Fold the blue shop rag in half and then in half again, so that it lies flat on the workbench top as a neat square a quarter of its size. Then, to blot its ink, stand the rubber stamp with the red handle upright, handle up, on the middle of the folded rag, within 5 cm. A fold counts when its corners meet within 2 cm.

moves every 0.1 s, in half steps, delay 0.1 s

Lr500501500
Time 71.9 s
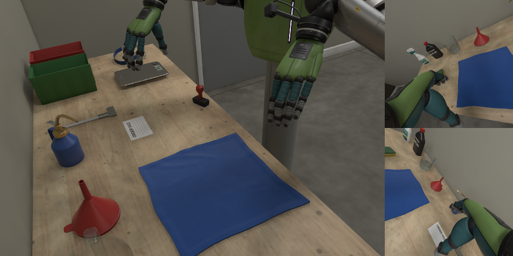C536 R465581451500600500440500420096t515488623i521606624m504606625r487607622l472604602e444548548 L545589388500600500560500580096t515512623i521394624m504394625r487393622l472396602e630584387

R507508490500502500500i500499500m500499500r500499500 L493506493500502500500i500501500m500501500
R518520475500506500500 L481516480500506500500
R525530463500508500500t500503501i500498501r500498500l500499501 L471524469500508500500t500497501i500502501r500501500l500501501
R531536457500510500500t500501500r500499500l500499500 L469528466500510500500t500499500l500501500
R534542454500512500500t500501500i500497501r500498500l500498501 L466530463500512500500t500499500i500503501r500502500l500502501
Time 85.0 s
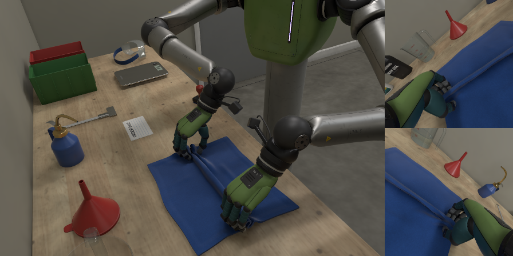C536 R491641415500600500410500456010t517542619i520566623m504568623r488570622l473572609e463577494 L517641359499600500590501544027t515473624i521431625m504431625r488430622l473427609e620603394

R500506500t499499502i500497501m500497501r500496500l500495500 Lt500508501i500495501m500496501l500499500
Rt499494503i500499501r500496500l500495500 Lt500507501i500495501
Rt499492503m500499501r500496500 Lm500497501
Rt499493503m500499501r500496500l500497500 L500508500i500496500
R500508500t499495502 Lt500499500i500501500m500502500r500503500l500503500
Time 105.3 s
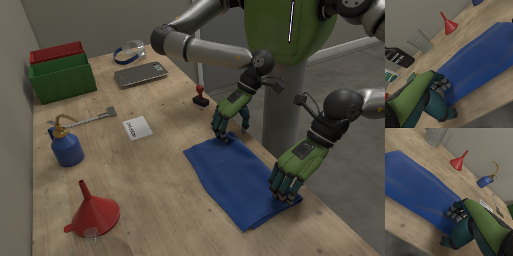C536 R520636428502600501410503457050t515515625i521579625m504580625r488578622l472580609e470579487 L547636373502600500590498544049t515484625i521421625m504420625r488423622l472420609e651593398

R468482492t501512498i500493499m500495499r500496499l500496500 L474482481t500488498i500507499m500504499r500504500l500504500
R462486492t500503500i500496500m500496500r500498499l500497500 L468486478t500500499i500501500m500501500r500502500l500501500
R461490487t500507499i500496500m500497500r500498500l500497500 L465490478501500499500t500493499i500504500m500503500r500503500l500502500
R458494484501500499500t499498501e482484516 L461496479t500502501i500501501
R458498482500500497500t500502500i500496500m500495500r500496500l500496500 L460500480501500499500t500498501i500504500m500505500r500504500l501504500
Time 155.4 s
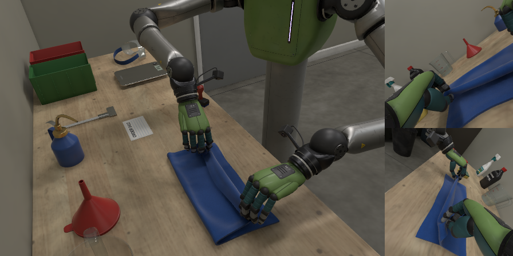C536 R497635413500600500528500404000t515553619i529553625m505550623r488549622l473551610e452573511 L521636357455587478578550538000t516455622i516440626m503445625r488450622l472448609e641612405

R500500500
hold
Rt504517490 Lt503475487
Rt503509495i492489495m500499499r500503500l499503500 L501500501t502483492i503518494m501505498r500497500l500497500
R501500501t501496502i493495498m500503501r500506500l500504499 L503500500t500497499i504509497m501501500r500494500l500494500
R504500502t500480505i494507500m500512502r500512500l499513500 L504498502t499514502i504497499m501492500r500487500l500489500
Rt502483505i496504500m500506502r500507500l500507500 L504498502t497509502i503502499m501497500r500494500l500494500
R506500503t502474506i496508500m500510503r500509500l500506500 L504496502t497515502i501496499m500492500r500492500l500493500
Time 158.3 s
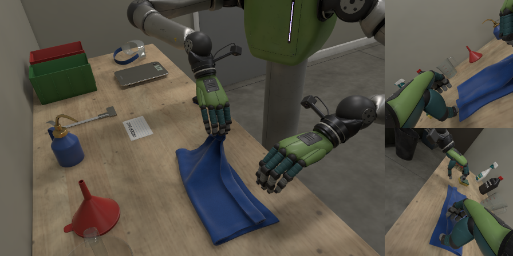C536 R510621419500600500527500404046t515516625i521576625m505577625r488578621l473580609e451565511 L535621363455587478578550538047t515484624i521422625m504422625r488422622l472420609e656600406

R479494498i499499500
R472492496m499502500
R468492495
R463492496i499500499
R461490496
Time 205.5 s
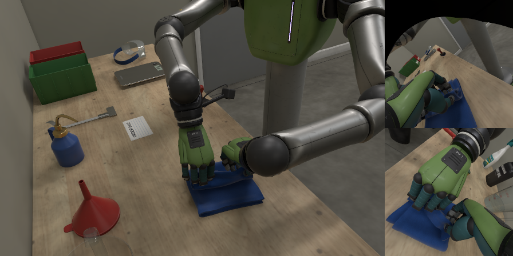C536 R496631386495598520523521405005t515541622i520561625m504561625r488556621l472557610e474572482 L522631385496598520523520405005t516459623i521439625m504440625r487444622l473443609e598596391

R486476532 L489474521
R486476529 L491476519
R488480528 L492478515
R489484524 L492482512
R491488517 L495488510500500500500
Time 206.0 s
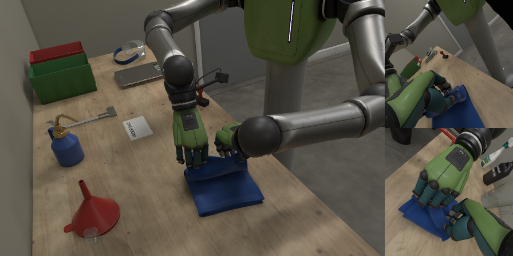C536 R494625394495598520523520405005t515541622i520561625m504561625r488556621l472557609e466569489 L519624390496598520522520405005t516459623i521439625m504440625r487443622l473442609e597595391

R493492510 L498494504
L500498500
R496500501
hold
hold
R499502499 L502500496
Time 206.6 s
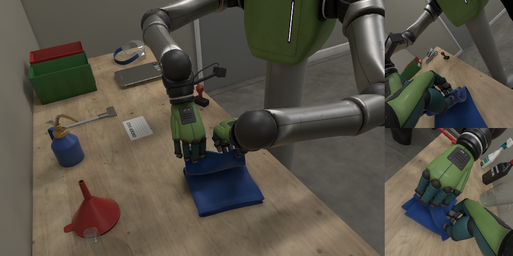C536 R493623395495598520523521405005t515542622i520561625m504561625r488556621l472557609e465569489 L518623391495598520522520405005t516459623i521439625m504440625r487443622l473442609e596595391

R502502493500502503500 L503500492501498501500
R502500490 L505500487
R503500489 L505500485
R502502487 L505500485
R500502486 L505500485
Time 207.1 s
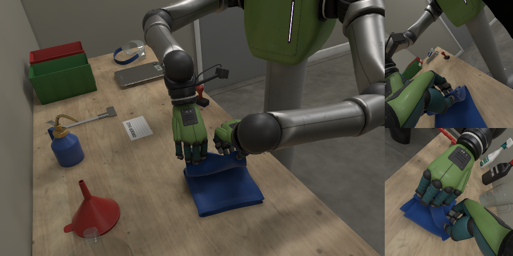C536 R494623393494598520522521405005t515541622i520561625m504561625r488556621l472557609e468569487 L519623389495598520523521405005t516459623i521439625m504440625r487443622l473442609e596594390

R502502487 L505500485
R500502489 L503500486
R499502493 L502500490
R499502496 L502500493
hold
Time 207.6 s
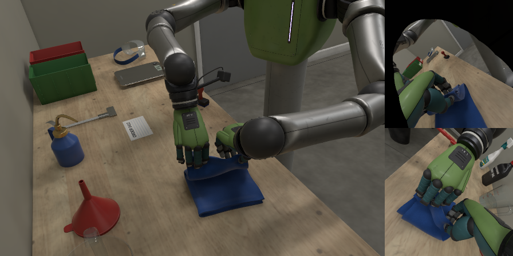C536 R495624390495598520522521405005t515541622i520561625m504561625r488556621l472557609e470569485 L520623386495598520522521405005t516459623i521439625m504440625r487443622l473442609e596593390

hold
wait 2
R499506501500498500500 L503506500499498499500
R499512501499498499500 L501510501497498497500
R496516501499498499500 L501516501
R496520501499496499500 L501518501497498500500
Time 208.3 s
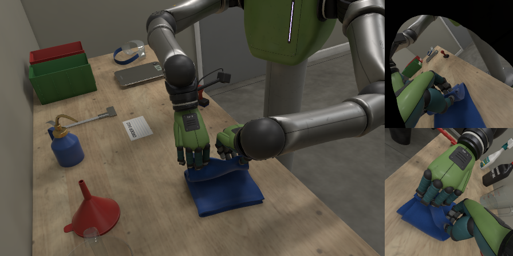C536 R495625390495598519523520405005t515542622i520561625m504561625r488556621l472557609e470571485 L520624385496598519523520405005t516459623i521439625m504440625r487443622l473442609e596594390

R499522499 L503520497497496500500e513502499
R502522496497496500500 L504520496499494499500
R502522493e506506495 L506520495499496499500
R502520487499498501500 L504520493497496500500
R503518483499498501500 L506520489
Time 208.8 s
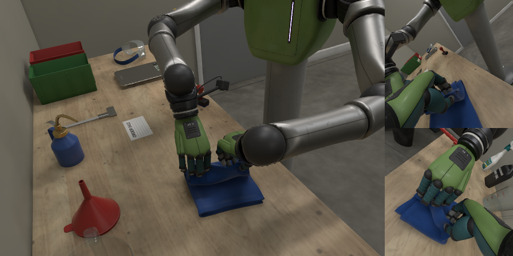C536 R495630388495598517526518405004t515542622i520561625m504561625r488556621l472557609e472573484 L520630385496598517526518405005t516459623i521440625m504440625r487443622l473442609e598595390

R505518482500498500500 L509520486
R506518480 L509518486500498500500
R506514480 L510514488
R506510480 L509510489
R506508483 L507508490
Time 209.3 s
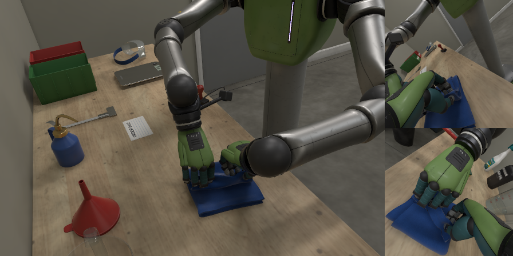C536 R497634383495598517527518406004t515542622i520561625m504561625r488556621l472557610e478575479 L522634382495598517528517405005t516460623i521440625m504440625r487444622l473442609e599596391

R503506489 L507506493
R502504493
hold
hold
hold
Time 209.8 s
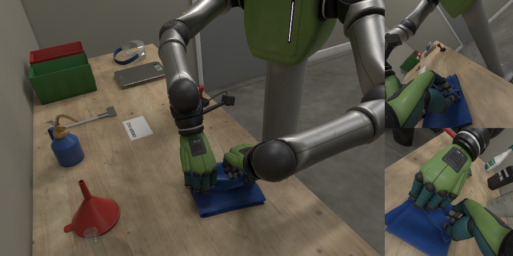C536 R498635381495598517527518405004t515542622i520561625m504561625r488556621l472557609e480576478 L523635381495598517528517405005t516460623i521440625m504440625r487444622l473442609e599596391

Rt501512496i500490497m500496499l500501500 Lt501488496i500510497m500504499r501502499l500499500
Rt501502499i500495498m500499499r500504500l500505500 Lt500497499i500504499m500501500r501498500l499496500
Rt500492502i500501500m500502500r500508500l500506500 Lt500507501i500498499m500497500r500493500l500493500
Rt499488502i500503500m500503500r500508500l500507500 Lt499511501i500496500m500496500r500492500l500493500
Rt499488501i500503500m500504500r500506500l500506500 L500502500t500511501i500496500m500496500r500493499l500494500
Rt499490501i500503500m500502500 Lt500508501
Rt500493500 Lt500502500m500499500r500499500
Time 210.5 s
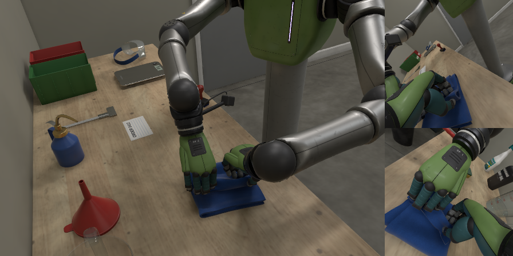C536 R498635381495598517527518405019t515530624i521564625m504564625r488565621l472566610e480576478 L524635381495599517528517406020t515471624i521436625m504435625r488435621l472434609e600596391

Rt500499500
R501498499499498499500t500496500i500505500m500505500r500505500l500506500 L500498500499500499500t500504500i500494500m500495500r500495500l500494500
R501498499496498498500t500496500i500506500m500507500r500507500l500507500 L500498500497500500500t500506500i500493500m500493500r500493500l500493500
R500496500496500498500 L500496500496500498500t500505500i500495500m500495500r500495500
R499492501496500498500t500492500i500508500m500508500r500508500l500508500 L499492501496500498500t500508500i500492500m500492500r500492500l500492500
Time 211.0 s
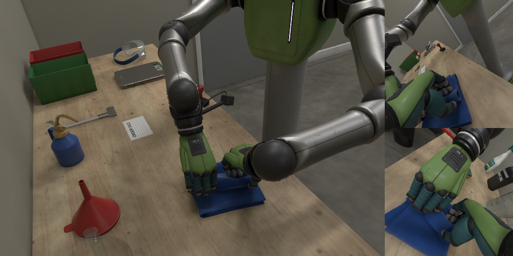C536 R498635381495599515528516405031t515523624i521570625m504570625r487570621l472573610e479576478 L524635381496599515528516405031t515476624i521430625m504430625r488429621l472428609e600596390

R499488501494500500500t500496500i500504500m500504500r500504500l500503500 L499488501496500498500t500504500i500496500m500496500r500496500l500496500
R500484503493500498500t500492500i500508500m500508500r500508500l500508500 L500484500493500498500t500508500i500492500m500492500r500492500l500492500
R500480503492500497500t500498500i500502500m500502500r500502500l500502500 L501480499490500498500t500503500i500498500m500497500r500498500l500498500
R499476501492498497500t500493500i500507500m500507500r500507500l500507500 L503476500492496497500t500507500i500493500m500493500r500493500l501494500
R497474503492496497500t500489500i500510500m500510500r500510500l500510499 L503474500492496497500t500511500i500489500m500490500r500489500l501490499
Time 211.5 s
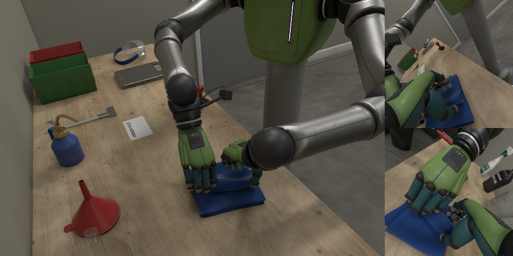C536 R498631381497600509528510405047t515516624i521578625m504578625r487579621l472581610e474575482 L523631380497600509528509405047t515484624i521422625m504422625r487422622l472420610e601594389

R496470504492494497500t500488500i500512500m500512500r500512500l500511498 L504470499492496497500t500512500i500488500m500489500r500488500l500489499
R494470505492496497500i500508500r500508500 L506468497492496497500m500492500
R496472507494496497500e481486515 L509470495494496497500
R495474510496496498500l500501500 L509474495496494498500
R494478508496496498500 L509480495496494498500
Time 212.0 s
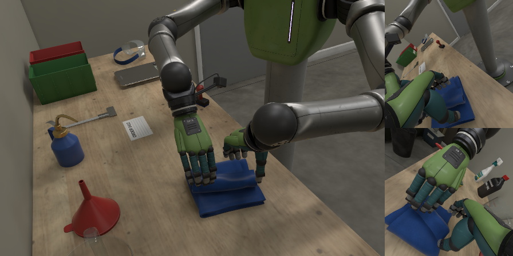C536 R496623382499600502533502406071t514504624i521590626m503590625r487591621l472592608e469573486 L525623379500600502533502406071t515496624i521410625m504410625r487410622l472409609e604590388

R497486506496496498500 L504486496
L503492497
hold
R500500500
hold
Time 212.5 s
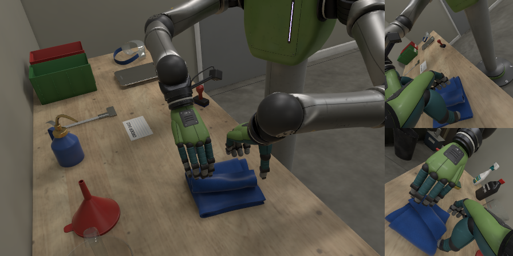C536 R496621383500600500535500406072t514503624i521590626m503590625r487591621l472592608e468573487 L526620379501600500535500406071t515497624i521410625m504410625r487409622l472409609e605589387

R500498511 L496502501497500500500
R496496528 L490502501494502500500
R493494545 L483500502493502498500
R492492556501502501500 L479500503492502497500
R493492566 L477500505489504497500
